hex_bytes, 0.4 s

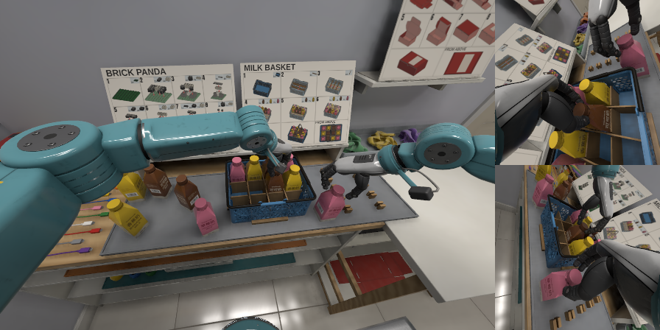R 256 375 288, 0 100 0, -79 0 61, 46, tips 15 16 125, 21 77 125, 4 77 125. L 90 368 361, -2 100 5, -71 3 -71, 22, tips 15 -27 124, 21 -65 126, 4 -63 125. Camera 516, 0 69 72, 100 0 0

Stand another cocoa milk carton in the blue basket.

80080080080080080084B800800800800800800800800800807801824800800800EC57EE8A784D7FF7828407F67C9817
